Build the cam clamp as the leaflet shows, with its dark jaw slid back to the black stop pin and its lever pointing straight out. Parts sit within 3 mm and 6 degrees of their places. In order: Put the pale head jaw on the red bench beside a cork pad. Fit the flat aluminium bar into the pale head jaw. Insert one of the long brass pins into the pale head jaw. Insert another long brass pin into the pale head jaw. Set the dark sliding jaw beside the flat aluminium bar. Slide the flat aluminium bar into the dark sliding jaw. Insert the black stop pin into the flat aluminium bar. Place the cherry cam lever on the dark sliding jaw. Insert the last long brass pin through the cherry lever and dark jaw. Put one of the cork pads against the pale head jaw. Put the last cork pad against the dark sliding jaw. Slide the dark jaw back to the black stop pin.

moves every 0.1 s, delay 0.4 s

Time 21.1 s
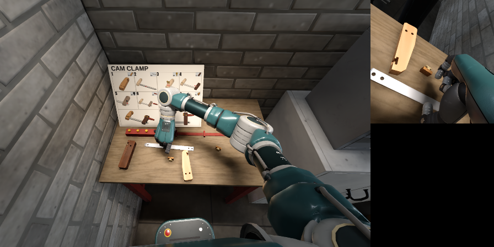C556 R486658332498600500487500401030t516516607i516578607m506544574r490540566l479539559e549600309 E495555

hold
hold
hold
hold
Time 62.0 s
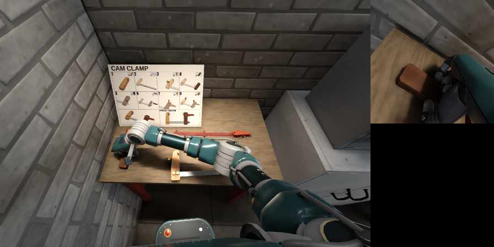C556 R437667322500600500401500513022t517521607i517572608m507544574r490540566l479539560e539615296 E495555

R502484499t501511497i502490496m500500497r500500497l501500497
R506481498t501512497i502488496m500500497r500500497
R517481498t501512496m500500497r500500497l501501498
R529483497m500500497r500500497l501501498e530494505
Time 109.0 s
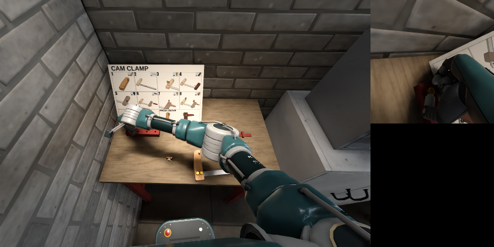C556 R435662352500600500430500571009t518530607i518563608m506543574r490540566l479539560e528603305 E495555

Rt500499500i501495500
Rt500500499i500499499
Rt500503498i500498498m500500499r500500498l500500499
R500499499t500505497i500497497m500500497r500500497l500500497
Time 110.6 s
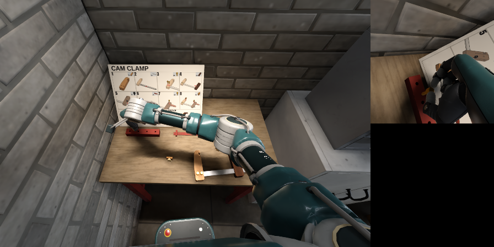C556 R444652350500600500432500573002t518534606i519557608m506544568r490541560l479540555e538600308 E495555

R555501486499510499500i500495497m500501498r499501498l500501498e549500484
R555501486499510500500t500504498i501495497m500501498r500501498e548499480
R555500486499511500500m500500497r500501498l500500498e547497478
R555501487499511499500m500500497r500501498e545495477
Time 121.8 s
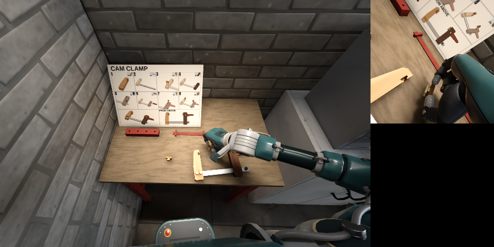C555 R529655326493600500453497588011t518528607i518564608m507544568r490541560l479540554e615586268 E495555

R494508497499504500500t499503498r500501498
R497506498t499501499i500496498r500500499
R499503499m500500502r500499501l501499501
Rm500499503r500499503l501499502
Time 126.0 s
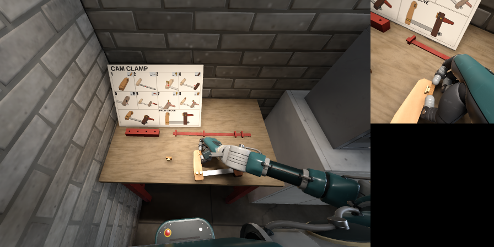C555 R519663323460591495487500599011t518527607i518564608m507543567r490542560l478540554e612598261 E495555

Rt500498500i500502500
Rt499497500i499505500m500500501r500500501
Rt499493501i499509499m500500504r500500502l500500502
Rt499495500i499507499m500500505l500500503
Rm500500505r500500502
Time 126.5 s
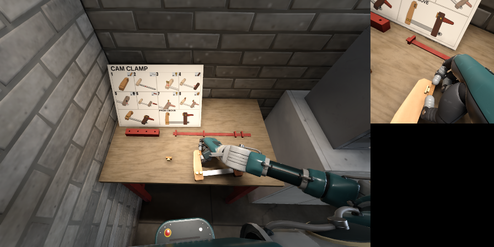C555 R519663323460591495487500599012t518527607i518564608m507543567r490542560l478540554e612598261 E495555

Rt500500499i500501500r500500502
Rr500500502l500500502
R500497499m500500501r500500502
R500491499l501500501
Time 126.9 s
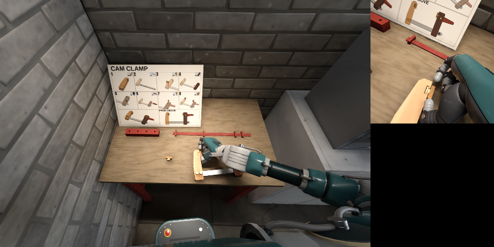C555 R519663323460591495487500599022t517521608i517572608m507543571r490542561l478540556e612598261 E495555

R496486499500498500500r500499501
R489485498501495500500r500499501l501499501
R480488498504488499500
R471493497507477498500r500499501
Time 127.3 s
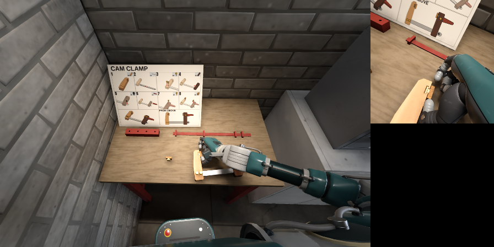C555 R520662323460591495487500599023t517521607i517573607m507543574r490542564l478540559e612598261 E495555

R467497498509469497500
R468498498510466496500
R470498497511465495500
R471499497510465494500
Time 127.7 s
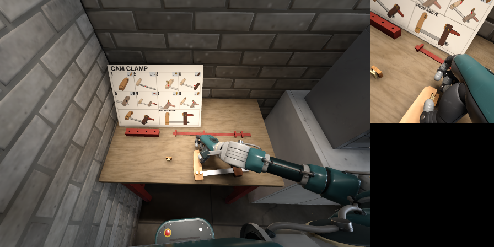C555 R514657322461592493475496597023t517521607i517573607m507543574r490541565l479539560e612596264 E495555

R470499496510465492500e478479548
R469498496510466490500
R469499496510467489500
R469501495509470489500
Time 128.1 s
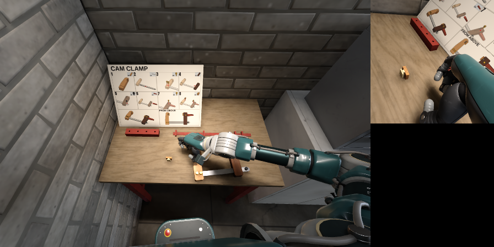C555 R502657321472595490432487572023t517521607i517573607m507543574r490540566l479539560e607594277 E495555

R474503496507475491500
R482506496505482493500
R490506498503490495500
R496503498
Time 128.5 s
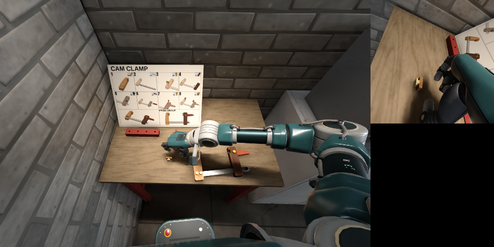C556 R490657320490599495405492530023t517521607i517573607m507543574r490540566l479539560e595587296 E495555

hold
hold
hold
R498505498
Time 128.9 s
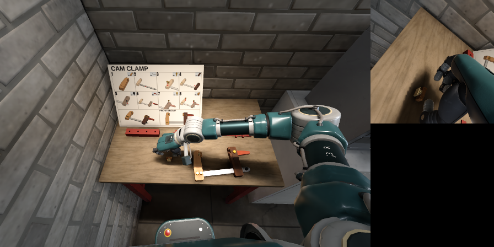C556 R484659319500600500400500508023t517521607i517573607m507543574r490540566l479539560e584584306 E495555

R499510497
R499513497
R499513498
R499511498
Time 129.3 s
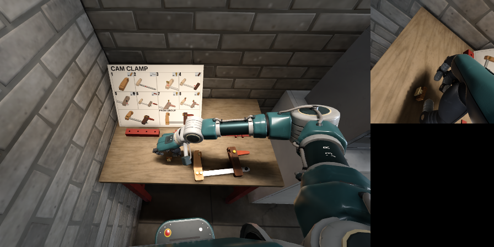C556 R484660319500600500400500508023t517521607i517573607m507543574r490540566l479539560e584584306 E495555

R499507499
R499503499
hold
hold
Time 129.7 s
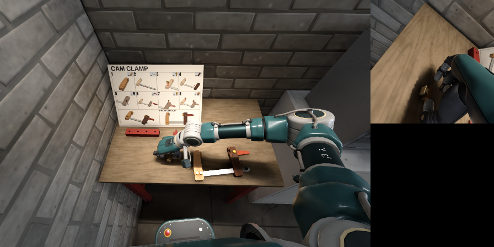C556 R484665318500600500400500508023t517521607i517573607m507543574r490540566l479539560e583587305 E495555

hold
Rt500505500i500495500
hold
Ri501495500
Rt501502500i501495500
Ri500495500
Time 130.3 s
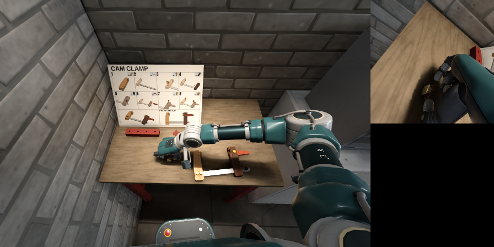C556 R484666318500600500400500508023t517521607i517573607m507543574r490540566l479539560e582588305 E495555

Rt500502500i500495500
Rt500503499i500495500
Rt499501499i500499499
Rt500503498i501497498m500500498r500500498l500500498
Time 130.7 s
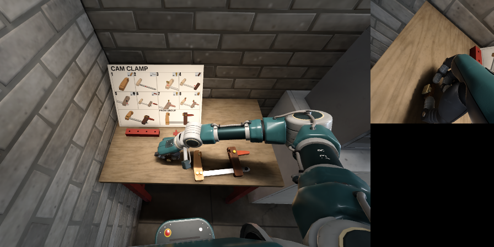C556 R484666318500600500400500508015t517526607i518567608m507543574r490540566l479539560e582588305 E495555

Rm500500497r500500497l501500497
R500497499t501504499i501495498m500500497r500500497
R500493499m500500497r500500497l501501497
R500487499i501494498m500500497r500500497
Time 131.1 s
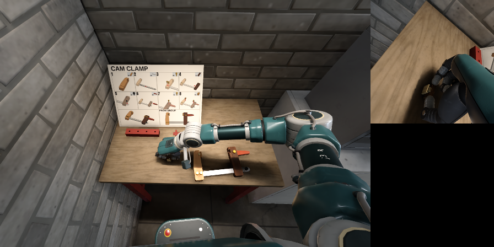C556 R484666318500600500400500508012t517526607i518564608m507543574r490540566l479539560e582588305 E495555

R502483499m500500497r500500497l500500498
R509481500500498500500m500500497r500500497l500500498
R520481501500492499500
R530485503500484498500t499504498m500500497r500501497l500501498
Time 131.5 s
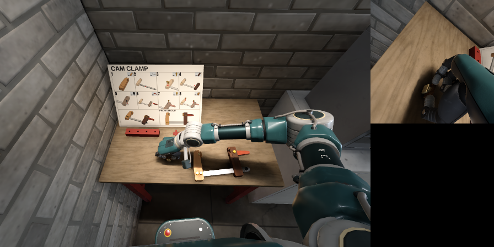C556 R484665318500600500400500508011t518527607i518564608m507543570r490540562l479539556e583588305 E495555

R535490503499477498500
R536494504499472498500
R536497503499467498500m500501498r499501499l500501499
R536499503498464499500
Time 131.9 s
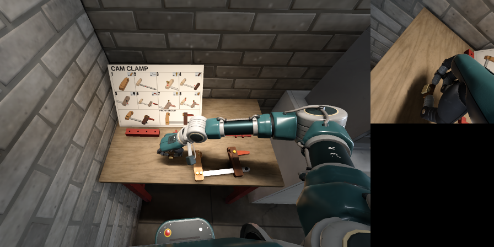C556 R489658319500600500400500503011t518527607i518564608m507543567r490540559l479540554e588582305 E495555

R536499502497463499500e497498503
R535500503497463498500m500501499r500502499l500501499e493496507
R534500503497463497500e490496509
R535500503497463497500e490497508
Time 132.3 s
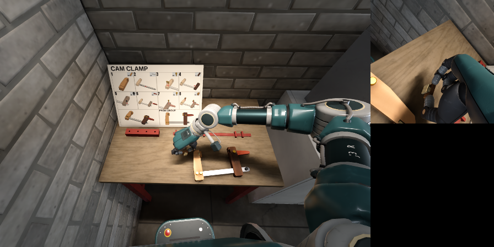C556 R504655321503600501406503466011t518528607i518564608m507544564r490541557l479541552e593576303 E495555

R536499503497463497500e490496508
R537500503497463497500e492494507
R538500504497464497500
R538501504496467497500
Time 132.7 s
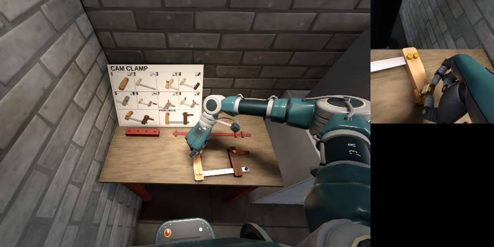C556 R519655322505600499436503423012t518528607i518564608m507545563r490543556l478542551e591574304 E495555

R535501503497473497500
R529502502498480498500
R520505501499488498500
R512508500
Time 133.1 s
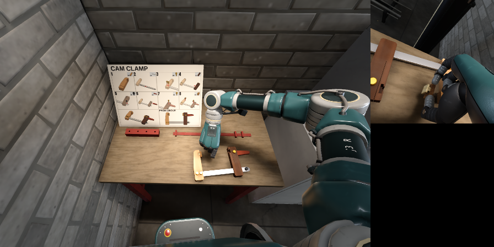C556 R535654324508600499483501401012t518528607i518564608m507545562r490543556l478542551e589572307 E495555

R505508500500498499500
R501505500
R499502499
hold
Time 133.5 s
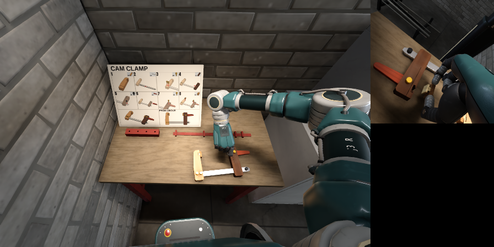C556 R547656325511599499513497401012t518528607i518564608m507545562r490543556l478542551e590571307 E495555

R499500499
R499500499
R500500499501501501500
R503501498503505504500
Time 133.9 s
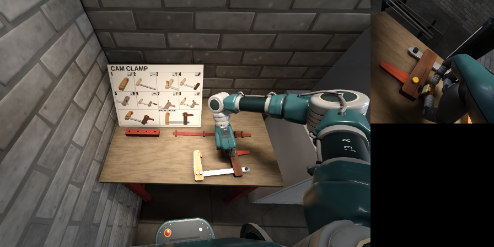C556 R549658326512599499515497401012t518528607i518564608m507545562r490543556l478542551e589573306 E495555

R506501497505508506500
R505502497504506504500
R502503498502502502500
R498504499e498499502
R499504500
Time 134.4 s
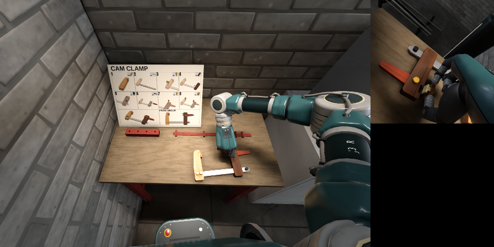C556 R550659325508600501510500401012t518528607i518564608m507545562r490543556l478542551e591572305 E495555

R499504499
R499504498
R499502499t501504498
hold
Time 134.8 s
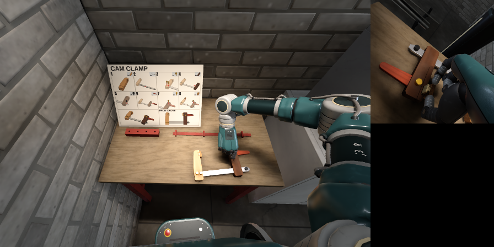C556 R550660325505600504507503400012t518528607i518564608m507545562r490543556l478542551e594572303 E495555

hold
R499500499
R499502499
R500504499
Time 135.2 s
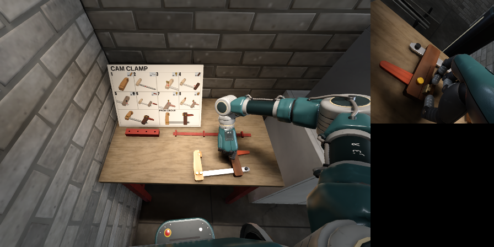C556 R550662325505600504507503400012t518528607i518564608m507545562r490543556l478542551e594573303 E495555

R500504499
R499503499
R499502499
hold
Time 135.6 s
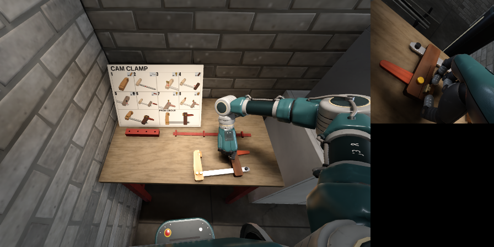C556 R550662325505600504507503400012t518528607i518564608m507545562r490543556l478542551e594573303 E495555

hold
hold
Rt500502499i500497499
Rt500501500i500499500
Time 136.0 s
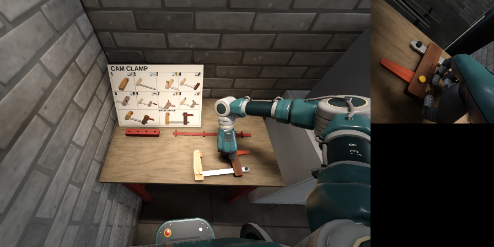C556 R550664325505600504507503400012t518528607i518564608m507545562r490543556l478542551e593574303 E495555

Rt500499500i500501500
Rt500498500i500502500
Rt500497500i500503500
Rt500497500i500504500m500500501
Rt499492500i499509499m500499505r500499502l500500503
Rt497491501i498511500m500499506r500498506l500499504
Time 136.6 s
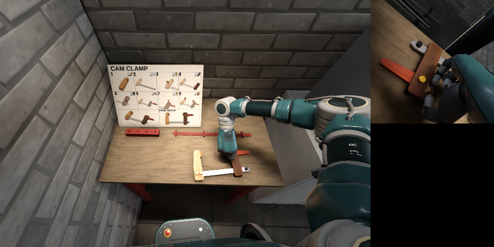C556 R550664325505600504507503400013t518527607i518565608m507545562r490543556l478542551e593574303 E495555

Rt497493500i498508500m500500506r500498504l501497506
Ri499504500m500500506r500498506l501499503
Rt500500499m500499505r500499505
Rl500500502
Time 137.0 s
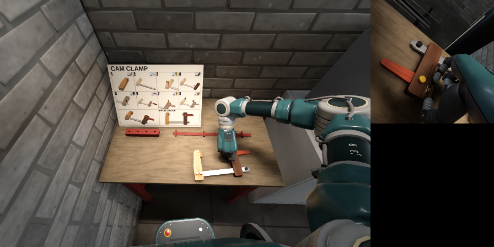C556 R550664325505600504507503400023t518520607i517572608m507544566r490542557l478542552e593574303 E495555

R499496499m500500502r500500502
R499491499r500500501
R501486497500502500500l500500501
R503485494500506500500
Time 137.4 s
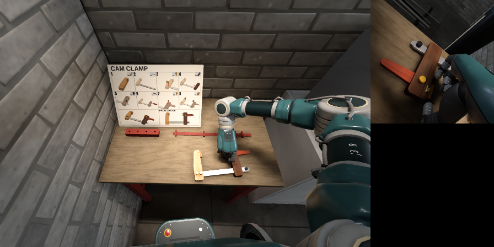C556 R550664325505600504507503400030t516516607i516578608m507544573r490540564l478541556e593574303 E495555

R504488491500514500500
R504493490501524500500l501499501
R505497490501532501500
R505498491501535501500e524496476
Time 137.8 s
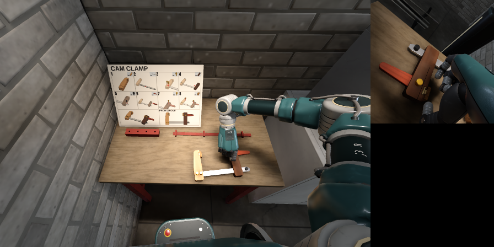C556 R551660325505600503505503400030t516516607i516578608m507544574r490540566l478540559e595572303 E495555

R504498491501535502500e523496475
R503499491501535502500e522495474
R504500491500535502500
R504500492500534502500
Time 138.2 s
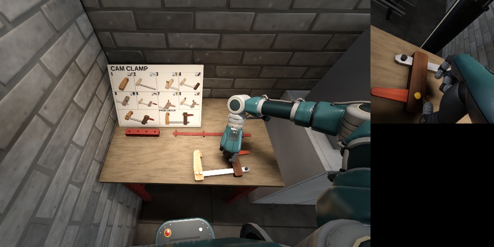C556 R553657321506600502468504405030t516516607i516578608m507544574r490540566l479539560e602571296 E495555

R504501492501534502500
R504502491501534502500
R504504491500534502500
R503506493500532502500
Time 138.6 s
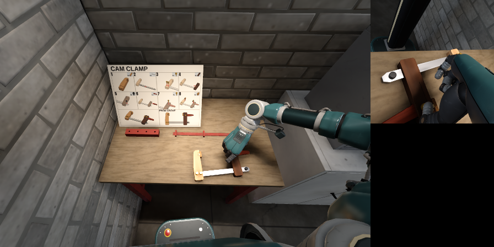C556 R555657318504600500426503433030t516516607i516578608m507544574r490540566l479539560e612569285 E495555

R502506495501524502500
R501503497501512501500
hold
hold
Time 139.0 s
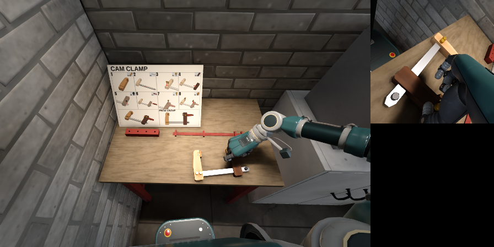C555 R556659315501600499403501476030t516516607i516578608m507544574r490540566l479539560e619567273 E495555

hold
R498501499
R498503499
R498506499
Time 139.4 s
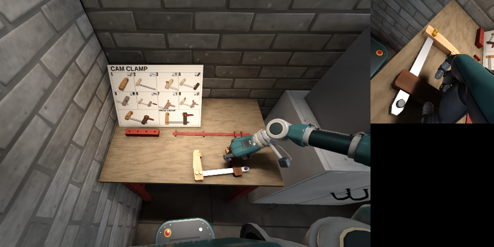C555 R557660314500600500400500492030t516516607i516578608m507544574r490540566l479539560e622566268 E495555

R499508498
R499510498e498501505
R499512499
R499511500
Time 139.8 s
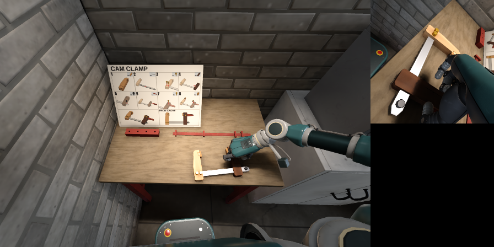C555 R557661315500600500400500492030t516516607i516578608m507544574r490540566l479539560e621566268 E495555

R498509498
R499504499
hold
hold
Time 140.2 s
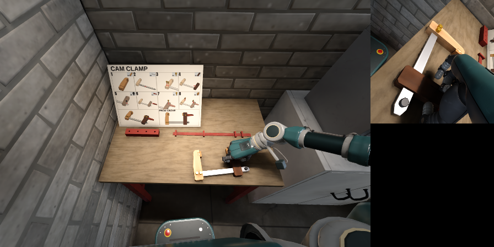C555 R557666314500600500400500492030t516516607i516578608m507544574r490540566l479539560e620567270 E495555

hold
Rt501506500i501496500
hold
Ri500495500
Ri500495500
Rt499497500i500495500
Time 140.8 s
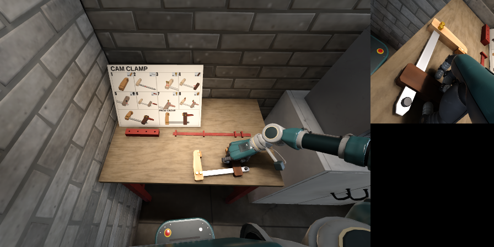C555 R557667314500600500400500492030t516516607i516578608m507544574r490540566l479539560e620569271 E495555

Ri501495500
Rt499498499i500499499
Rt500503499i500498499m500500499r500500499l500500499
Rt501506498i501496498m500500497r500500497l500500497
